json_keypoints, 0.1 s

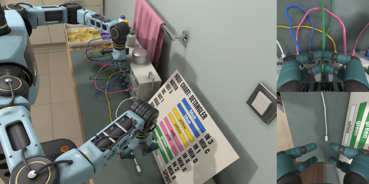R 416 -383 911, 0 0 -100, 100 0 0, 24, tips 19 -20 109, 19 20 109, -19 20 109, -19 -20 109. L 490 106 900, 0 0 -100, 8 100 0, 0, tips 19 6 110, 19 -7 110, -19 -12 108, -19 11 108. Base. Camera 224 -723 1590, 31 65 -69, 93 -34 10
{"right": {"points": [415.4, -383.4, 1031.0, 393.6, -383.4, 910.9, 437.7, -383.5, 911.0], "thumb": [18.6, -20.0, 109.0], "index": [18.6, 20.3, 109.3], "middle": [-18.6, 20.3, 108.9], "ring": [-18.6, -20.3, 109.3]}, "left": {"points": [490.3, 106.3, 1020.0, 491.2, 116.1, 900.0, 489.7, 96.2, 900.0], "thumb": [18.6, 5.7, 109.7], "index": [18.6, -6.9, 109.6], "middle": [-18.6, -11.7, 108.5], "ring": [-18.6, 11.4, 108.4]}, "base": [0.0, 0.0, 0.000]}

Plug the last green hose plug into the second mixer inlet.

{"right": {"points": [416.4, -383.5, 1030.4, 394.6, -383.7, 910.4, 438.6, -383.7, 910.4], "thumb": [18.6, -20.4, 109.0], "index": [18.6, 20.8, 108.8], "middle": [-18.6, 20.6, 108.8], "ring": [-18.6, -20.9, 108.6]}, "left": {"points": [495.4, 106.4, 1020.1, 496.5, 116.2, 900.1, 494.9, 96.3, 900.1], "thumb": [18.6, -4.0, 101.9], "index": [18.6, 6.7, 98.8], "middle": [-18.6, 0.5, 99.6], "ring": [-18.6, -0.2, 99.5]}, "base": [0.1, 0.0, 0.000]}
